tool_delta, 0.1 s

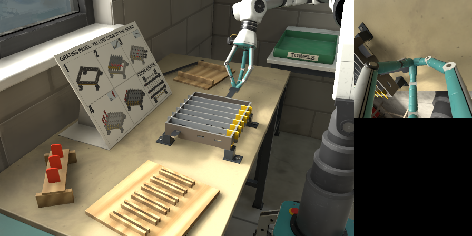R 217 510 1135, -20 87 -46, 97 25 4, 0, tips 0 -4 198, 4 2 200, -4 3 200. Base. Camera 569, 0 49 87, 100 0 0

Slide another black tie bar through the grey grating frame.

R495496504500500500534t500519492i473484484m528484485 B500500500
